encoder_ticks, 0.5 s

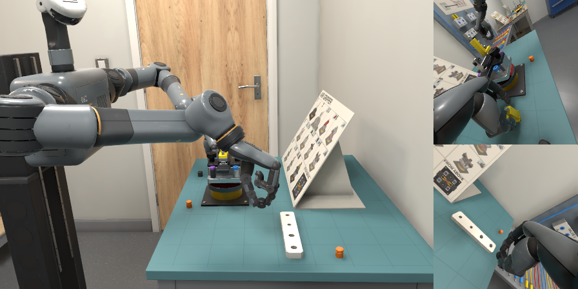R joints 59 86 -65 119 53 -63 56, 602 -306 130, 0 -18 -98, 100 0 0, 3, tips 17 33 123, 25 59 125, 6 45 64, -14 43 56. L joints 54 84 -70 137 72 -38 10, 460 122 53, 0 -1 -100, -51 86 -1, 17, tips 17 -23 123, 26 -70 125, 6 -44 75, -13 -40 67. Torso joints 627. Base. Camera 584 -1019 467, -10 95 -28, 99 8 -6
2716,3023,1312,3403,2649,1331,2687,3,17,33,123,25,59,125,6,45,64,-14,43,56,2664,3007,1253,3603,2863,1620,2166,17,17,-23,123,26,-70,125,6,-44,75,-13,-40,67,627,0,0,2048

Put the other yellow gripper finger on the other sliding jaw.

2716,3023,1312,3403,2649,1331,2687,0,23,53,116,23,40,116,6,45,64,-13,43,56,2650,2998,1246,3595,2837,1629,2170,13,17,-28,123,26,-66,125,6,-44,74,-13,-40,66,627,0,0,2048
